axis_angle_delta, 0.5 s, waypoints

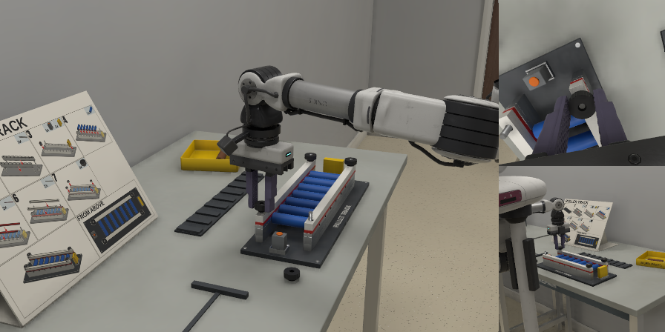R 747 39 906, 0 1 -100, 81 -58 0, 26. Base. Camera 812 1077 1354, -4 -94 -34, -100 4 -1

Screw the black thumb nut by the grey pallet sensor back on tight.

position: -0.1 -0.1 0.0; rotation: 0.00 0.00 -1.00 70.1; gripper: 1.7
base: 0.0 0.0 0.0
